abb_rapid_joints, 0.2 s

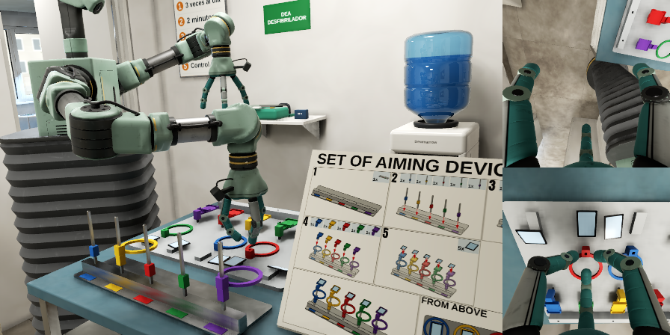R joints 62 65 -66 87 -136 107 56, 480 -467 62, 0 0 -100, -34 94 0, 27, tips 0 -22 146, 19 11 147, -19 11 146. L joints 110 23 -89 102 -109 116 -49, 449 64 307, 0 0 -100, 0 -100 0, 142, tips 0 82 147, 71 -41 147, -71 -41 147. Torso joints 426. Base. Camera 455 -1375 407, 4 98 -21, 100 -6 -6
T_ROB_R: MoveAbsJ [61.9,64.6,-65.6,87.5,-135.7,106.9,56.4], vmax, fine, tool0;
T_ROB_R: g_MoveTo 27.4;
T_ROB_R: Set_thumb [0.0,-21.7,146.4];
T_ROB_R: Set_index [18.9,10.6,146.8];
T_ROB_R: Set_middle [-18.9,10.9,146.3];
T_ROB_L: MoveAbsJ [110.5,23.1,-89.2,101.8,-108.7,116.2,-49.1], vmax, fine, tool0;
T_ROB_L: g_MoveTo 142.1;
T_ROB_L: Set_thumb [0.0,82.0,146.6];
T_ROB_L: Set_index [71.1,-41.0,146.5];
T_ROB_L: Set_middle [-71.1,-41.0,146.5];
Set_torso [425.8];
Set_base [0.0,0.0,0.0];

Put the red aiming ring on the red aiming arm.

T_ROB_R: MoveAbsJ [59.0,63.2,-65.2,85.5,-135.5,103.5,57.7], vmax, fine, tool0;
T_ROB_R: g_MoveTo 21.0;
T_ROB_R: Set_thumb [0.0,-20.7,146.4];
T_ROB_R: Set_index [15.9,9.6,145.8];
T_ROB_R: Set_middle [-17.9,9.9,146.3];
